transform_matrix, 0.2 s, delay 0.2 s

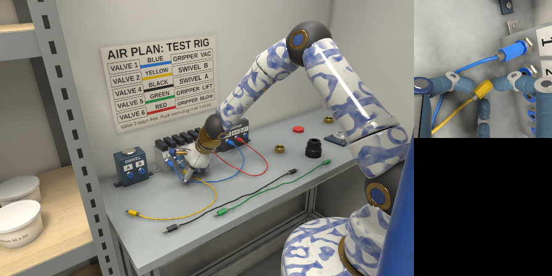R 621 231 8, 51 28 -82, 76 -58 28, 29, tips 0 -22 132, 20 12 133, -19 13 132. Base. Camera -224 462 532, 85 -32 -41, -37 -93 -5
matrix: 0.398 0.765 0.507 0.621 0.765 -0.582 0.277 0.231 0.506 0.277 -0.816 0.008; gripper: 0.029; thumb: 0.000 -0.022 0.132; index: 0.020 0.012 0.133; middle: -0.019 0.013 0.132
base: 0.000 0.000 0.000

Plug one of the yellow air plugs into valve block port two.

matrix: 0.395 0.763 0.512 0.624 0.769 -0.580 0.271 0.231 0.503 0.286 -0.815 0.005; gripper: 0.018; thumb: 0.000 -0.017 0.132; index: 0.015 0.009 0.133; middle: -0.014 0.008 0.133
